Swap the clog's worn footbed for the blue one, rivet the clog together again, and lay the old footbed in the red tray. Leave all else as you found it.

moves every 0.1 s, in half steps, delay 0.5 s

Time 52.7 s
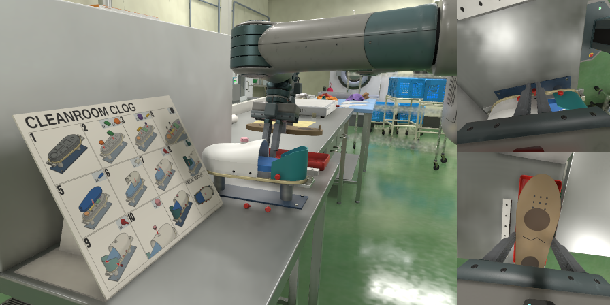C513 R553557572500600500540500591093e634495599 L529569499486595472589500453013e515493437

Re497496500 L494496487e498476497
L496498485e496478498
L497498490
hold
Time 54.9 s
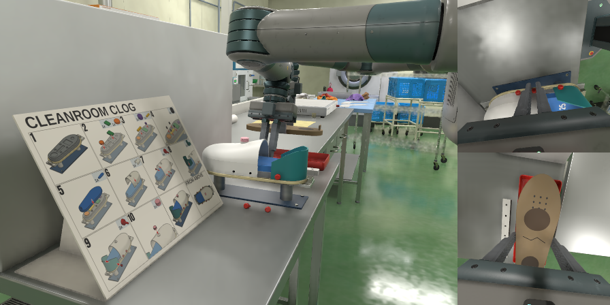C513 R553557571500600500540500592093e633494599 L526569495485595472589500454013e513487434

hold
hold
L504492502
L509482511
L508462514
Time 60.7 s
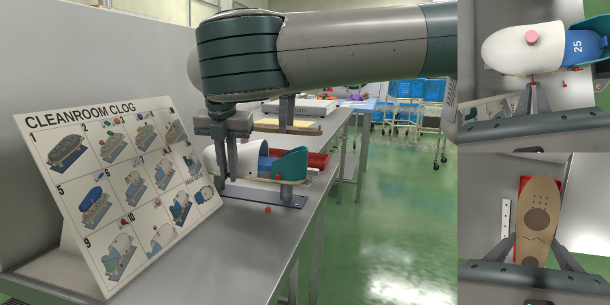C513 R553557571500600500540500591093e634494599 L502569465510595529595500467013e505498360

L503498508498500501500
L504498512
L506498513
L506498511
L506498511
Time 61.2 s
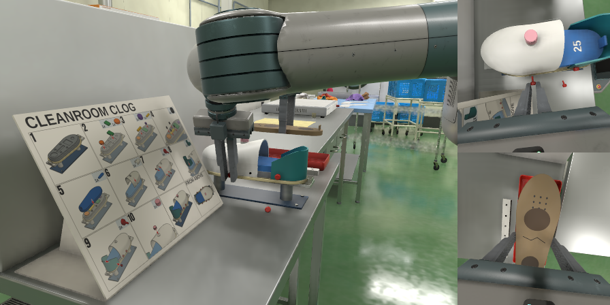C513 R553557571500600500540500591093e634494599 L502569464510595529594500467013e504498360

L505498506
hold
hold
hold
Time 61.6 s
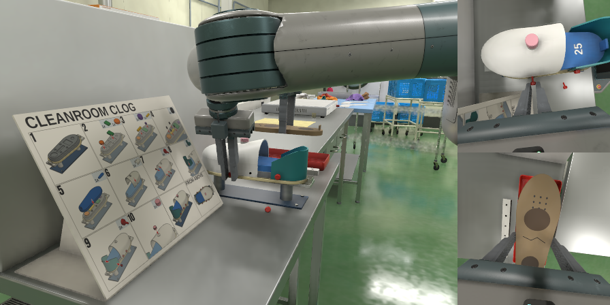C513 R553557571500600500540500591093e634494599 L502569467510595529594500467013e504498363

L504498505
L505498509
L507498512
L506500511
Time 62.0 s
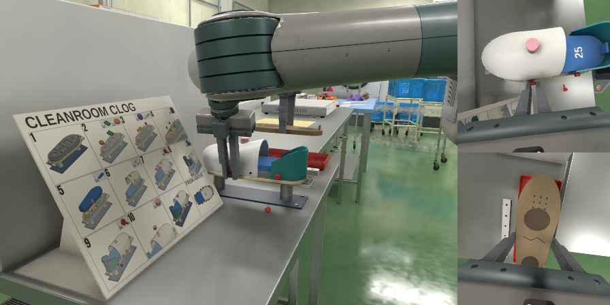C513 R553557571500600500540500591093e634494599 L503569468510595529594500467013e504498364

hold
L505500506
L502500503
L502500499
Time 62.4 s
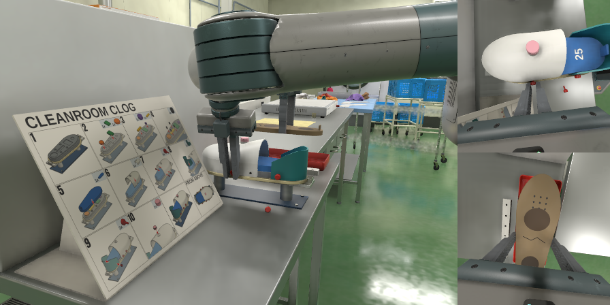C513 R553557571500600500540500591093e634494599 L503569469510595528595500467013e503498365

L500500497
hold
hold
hold
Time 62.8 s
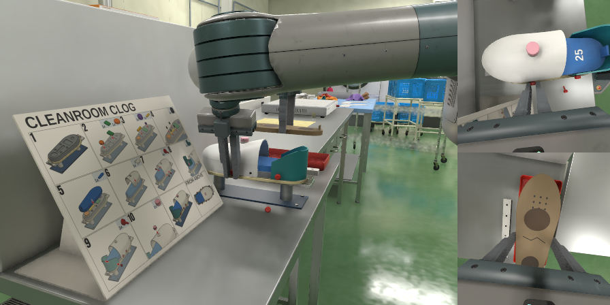C513 R553557571500600500540500591093e633494599 L503569469510595528595500467012e503498366

L502500499500500500516
hold
hold
hold
L499490493
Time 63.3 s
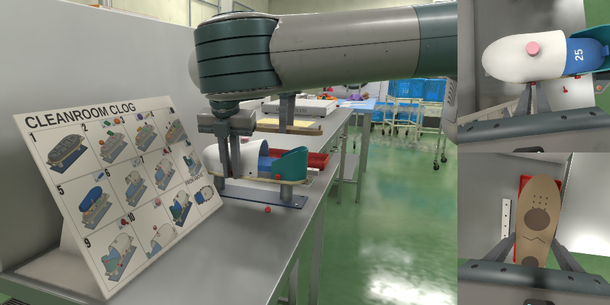C513 R553557571500600500540500591093e634494599 L503569469510595529594500467012e503499365

L496480482
L505480471497498502500
L526492459488496504500
L559514446478492507500
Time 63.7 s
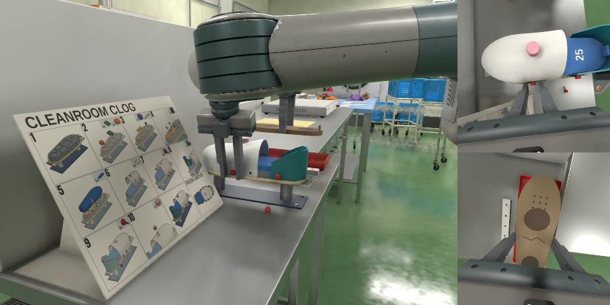C513 R553557571500600500540500591093e634494599 L503569469510595528594500467028e503499365

L588532431465488510500
L597550426462488510500e494496531
L588562434465490510500
L563558450475492507500
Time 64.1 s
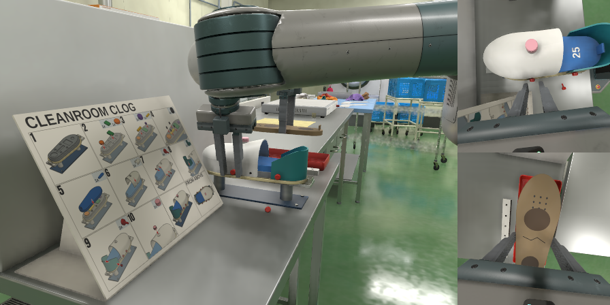C513 R553557571500600500540500591093e634494599 L504567465509596526595500468028e504497362

L536538472
L514516486494498499500
hold
hold
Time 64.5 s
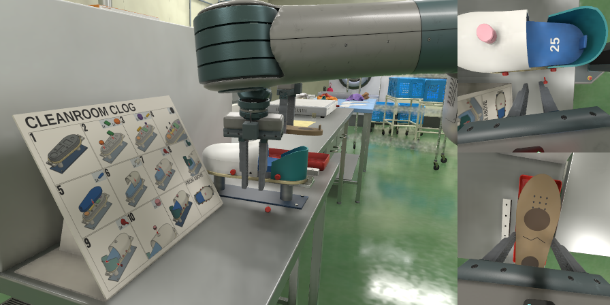C513 R553557571500600500540500591093e634494599 L519575453501600506597500475028e503496366

hold
L503508500
L503518500500498500500
L503526500
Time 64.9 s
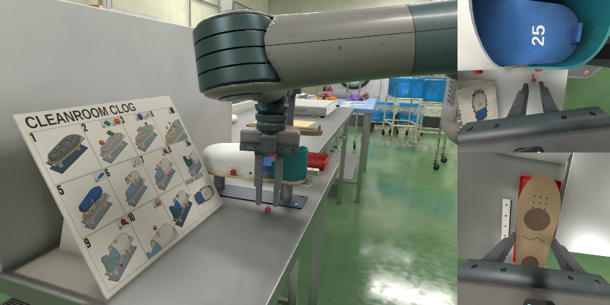C513 R553557571500600500540500591093e634494599 L524580450500600500597500477028e503498368

L503528500
L503520500500498500500
L502508499500498500472
hold
hold
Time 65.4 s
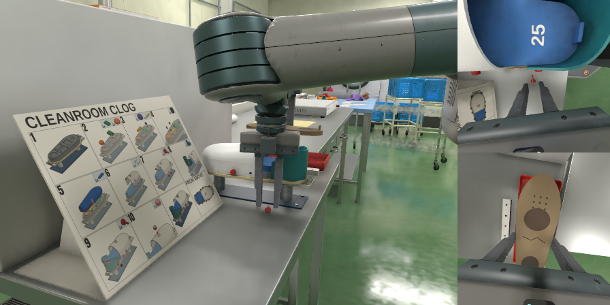C513 R553557571500600500540500591093e634494599 L524582450500600500597500477028e503500369

hold
hold
L500486497
L493474498504502499500
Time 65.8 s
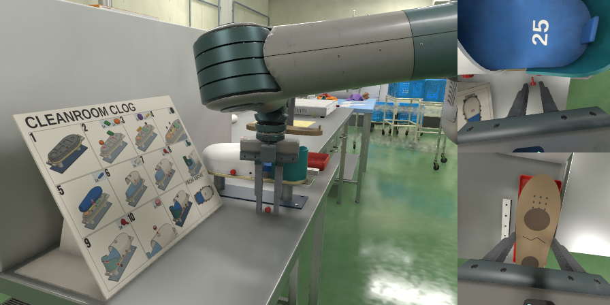C513 R553557571500600500540500591093e634494599 L524585450500600500598500479014e503502369

L465458494524508491500
L438446498542514485500
L433436525547516486500
L449432555539514492500
L475446565526508497500e496490508
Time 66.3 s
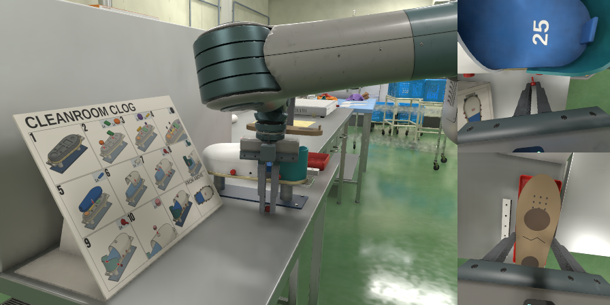C513 R553557571500600500540500591093e634494599 L524583450500600500598500478013e503501369

L492468552514504499500e493492521
L501486527506502501500
hold
hold
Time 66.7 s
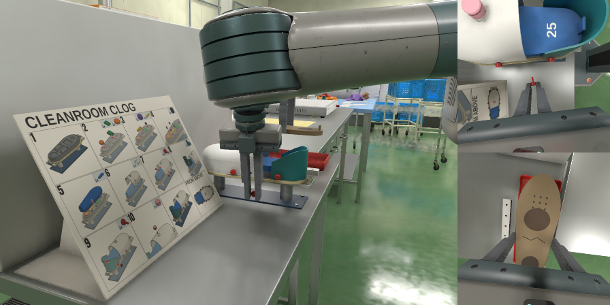C513 R553557571500600500540500591093e634494599 L513573454510597524595498469013e506499354

hold
hold
hold
hold
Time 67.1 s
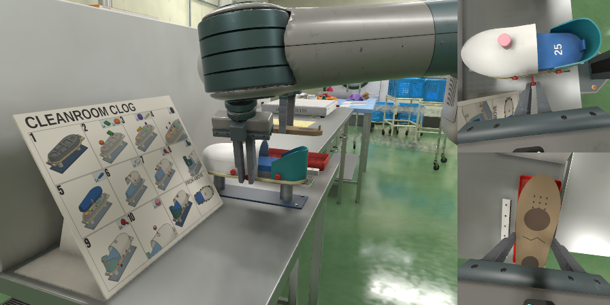C513 R553557572500600500540500591093e634494599 L512569461510595529595500467013e505497356

L501498502
L501498507
L501498512
L504498515
L506498513
L506498511
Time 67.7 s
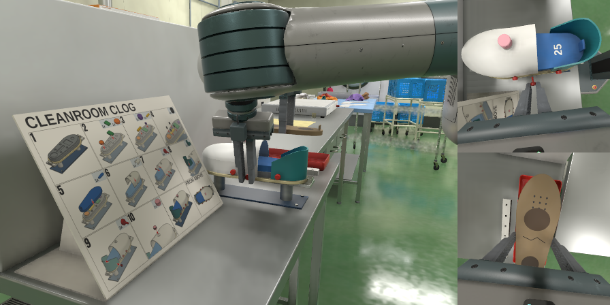C513 R553557571500600500540500591093e634494599 L512569461510595529595500467013e505498356

L506498511501498502500
hold
hold
hold
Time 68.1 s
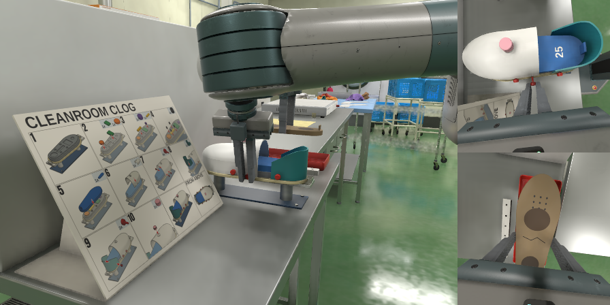C513 R553557571500600500540500591093e634494599 L512569463510595529595500467013e505498359

L504500502
L502502493
L500502487
L498502484
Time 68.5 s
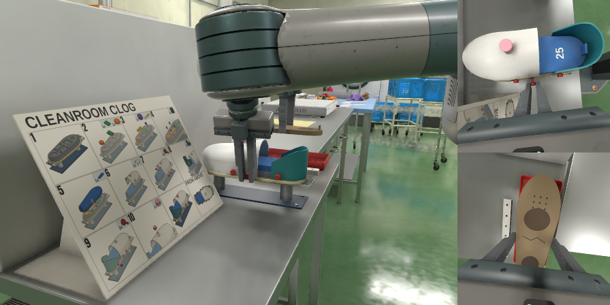C513 R553557571500600500540500592093e633494599 L513569463509596528595500468013e505497360

hold
L498498491
hold
L502496499
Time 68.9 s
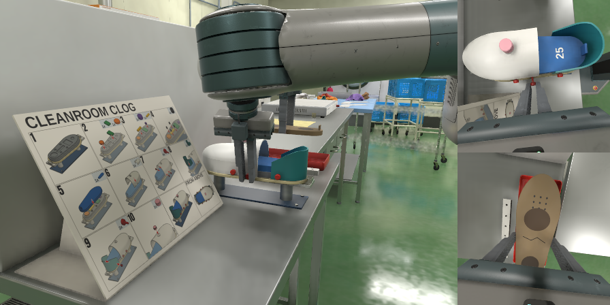C513 R553557572500600500540500591093e634494599 L513569463509595529595500468013e505498358

hold
hold
hold
L503496500496500501500
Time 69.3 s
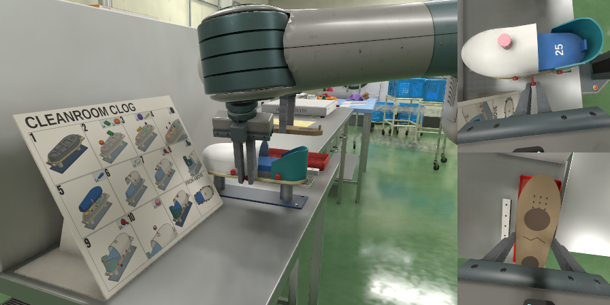C513 R553557571500600500540500591093e634494599 L512569461509595529595500468013e505498357

L504494502493500501500
L506492508493500501500
L506494511494500502500
L507496512
L505498509
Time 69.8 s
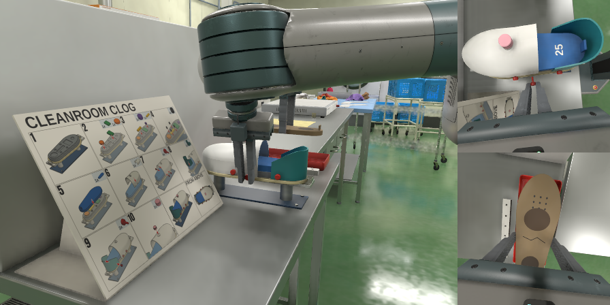C513 R553557571500600500540500591093e634494599 L512569461509595529595500468013e505498357

L504498505
hold
hold
hold
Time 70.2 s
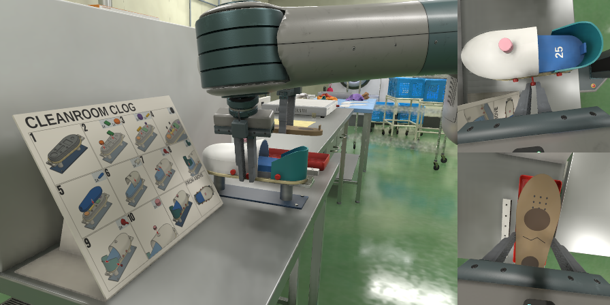C513 R553557571500600500540500591093e634494599 L513568463509596525595500468013e504496362

L504498505
L505498509
L506498513
L506500513
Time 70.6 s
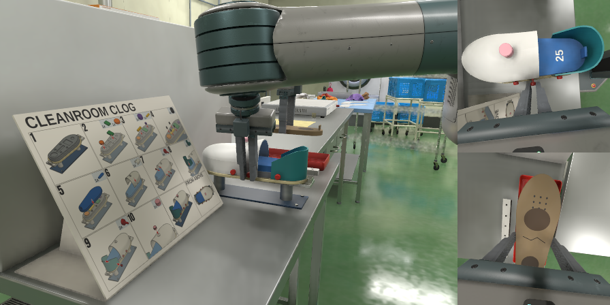C513 R553557571500600500540500591093e634494599 L513568464508597525595500468013e504496363

hold
hold
L503498500
L502498496502500499500
L501498494
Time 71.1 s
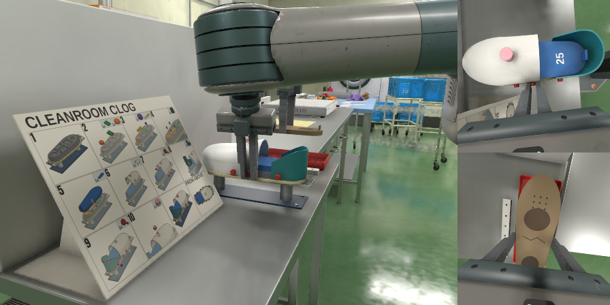C513 R553557571500600500540500591093e634494599 L514568466508597524595500468013e503496365

hold
hold
hold
L502498496500500500515
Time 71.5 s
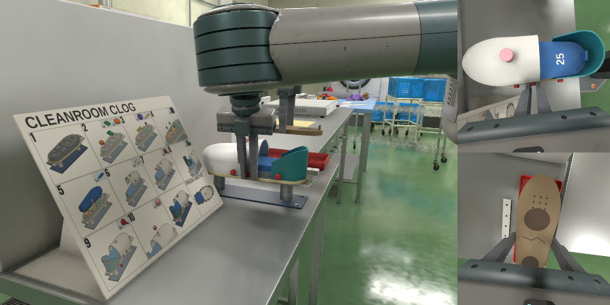C513 R553557571500600500540500591093e634494599 L514568466508597524595500468013e503497365

hold
hold
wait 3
L500496497
L497486490
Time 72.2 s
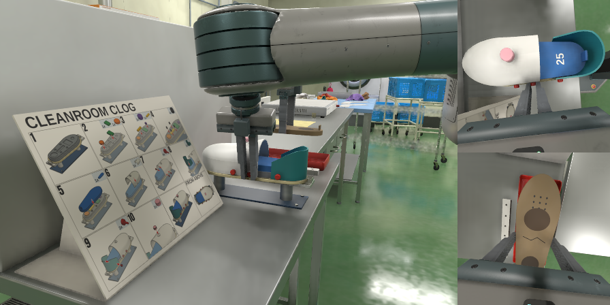C513 R553557572500600500540500591093e634494599 L514568466509596525595500468013e503497364

L495470481
L496442465500506503500
L498416453498514504500e506448462
L501398446499524506500e511438459
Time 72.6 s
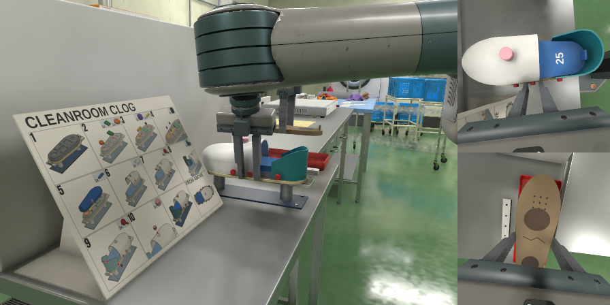C513 R553557571500600500540500591093e634494599 L514568465509597525595499468028e504497364

L501392443498532507540
L500384439497540510540
R502504499 L498376433497548512534
R502528499 L497368428497554512500
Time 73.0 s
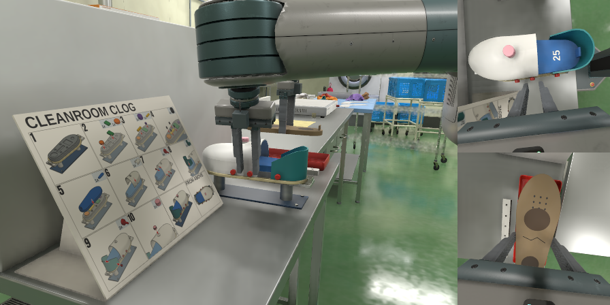C513 R553557571500600500540500591093e634494599 L513560460508597524594501465028e504491359

R502556499501498502500 L501364423496560514500
R503578498 L505362412492570516500e526434459
R502580496 L510366406489576519500
R502556496501500504500 L509404427490558513500
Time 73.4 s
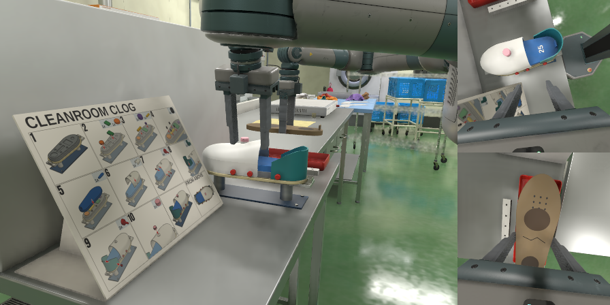C513 R553558571500600500540500591093e634494599 L512539450508597522583506445070e507480350

L506448459
R502506499501500502500 L503484485
R500500500
hold
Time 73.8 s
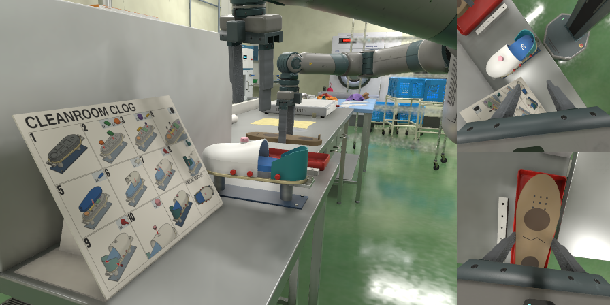C513 R553570571500600500540500592093e634499599 L512515435505599516553511416070e512469342

L502498499500500500500
hold
hold
hold
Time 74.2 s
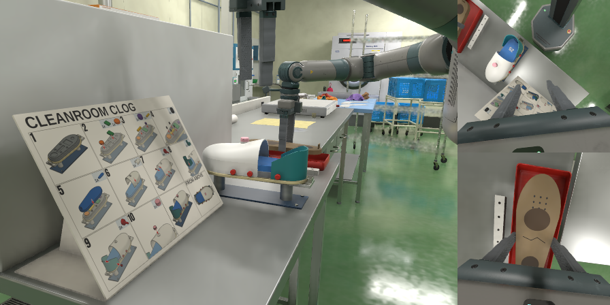C513 R553573571498600501540500592093e634501599 L513509430504599513541510409070e513466340

R503498500
L502500499
R503498500
hold
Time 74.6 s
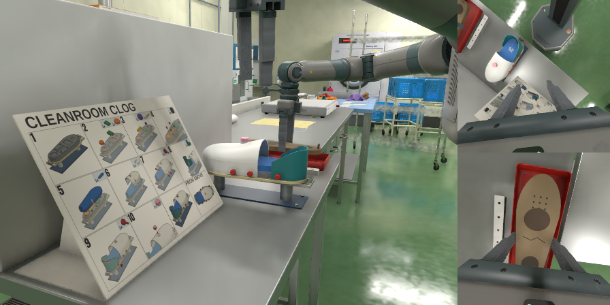C513 R553573571499600501540500592093e634501599 L513509430504599512541510409070e513466340

hold
R498508501499500498500
R497518502498500497500
R497532502498500497500
R496538501
R500542500
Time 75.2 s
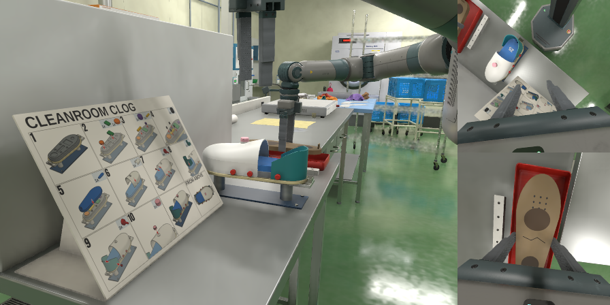C513 R553573571499600501540500592093e635501599 L513509430504599512541510409070e513466340

R502540499500500500500
R502528499
hold
hold
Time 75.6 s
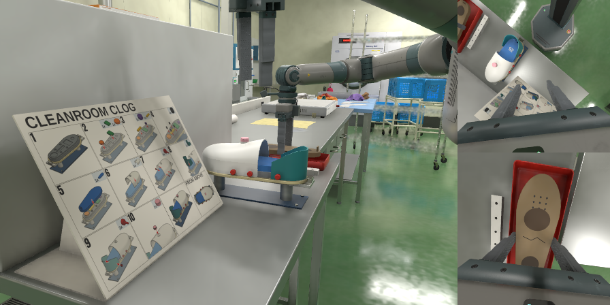C513 R552578572500600499540500592093e633503598 L513509430504599512541510409070e513466340

R502500499
hold
hold
R502500499500500500514
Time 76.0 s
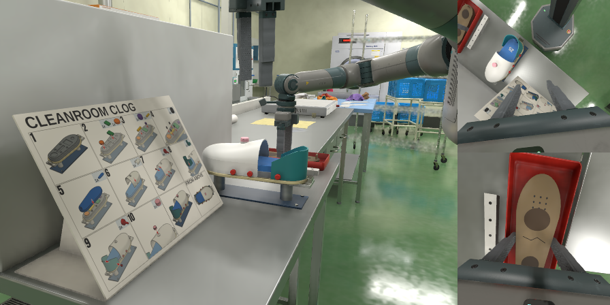C513 R552584572500600499540500592093e633506598 L513509430504599512541510409070e513466340

R502500499500500500509
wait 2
R502490499
R502480499
R502454499
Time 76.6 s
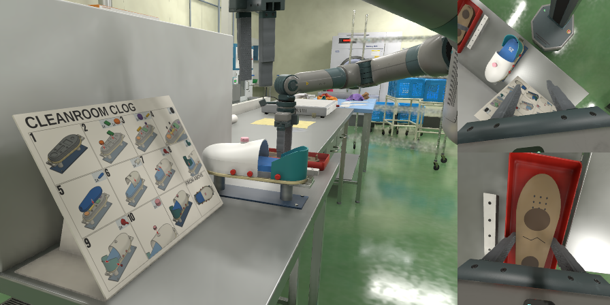C513 R552584572501600500540500592107e632506597 L513509430504599512541510409070e513466340

R502418499
R500386500
R502368499
R502366499
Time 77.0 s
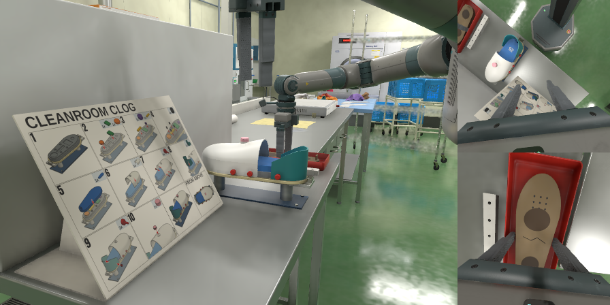C513 R552584572501600500540500592102e633505598 L513509430504599512541510409070e513466340

R502370499
R502392499
R502426499
R502458499
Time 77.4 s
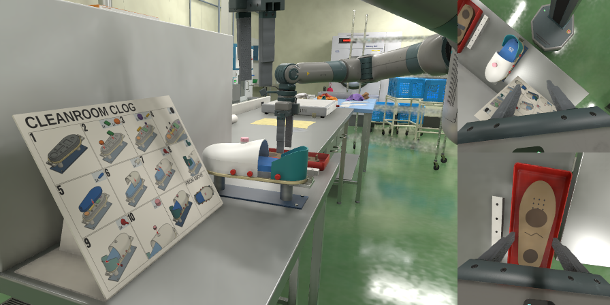C513 R552569572500600500540500592102e633498599 L513509430504599512541510409070e513466340

hold
hold
hold
hold
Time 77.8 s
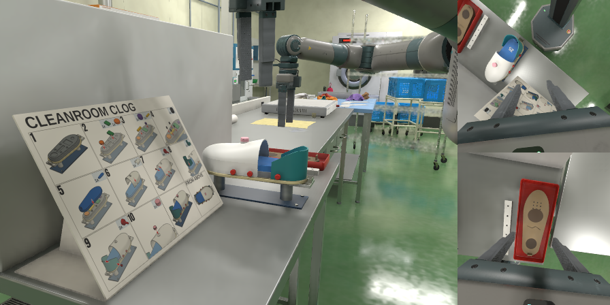C513 R552548572500600500540500592102e632491599 L513509430504599512541510409070e513466340

hold
hold
hold
hold
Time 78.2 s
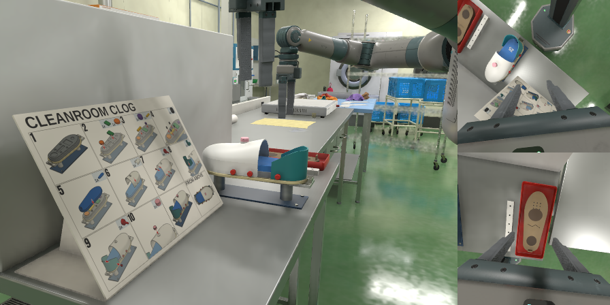C513 R552544572501600500540500592102e632490599 L513509430504599512541510409070e513466340

hold
hold
hold
hold
